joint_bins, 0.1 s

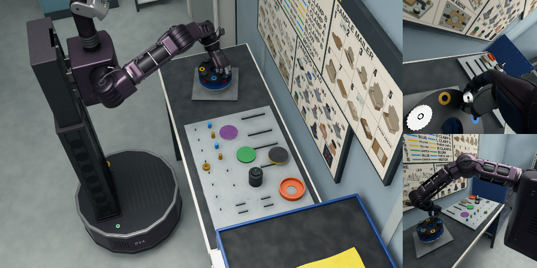R joints 107 -15 -139 65 -73 81 -40, 539 29 118, 0 0 -100, 32 -95 0, 17, tips 12 23 104, 21 53 105, 5 53 105, -9 35 47, -18 35 43. Torso joints 590. Base. Camera 129 -1400 1577, 12 61 -78, 96 -28 -7

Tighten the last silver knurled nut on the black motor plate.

128 128 128 128 128 128 128 8 128 128 128 128 128 128 128 128 128 128 128 128 128 128 128 128 128 128 128
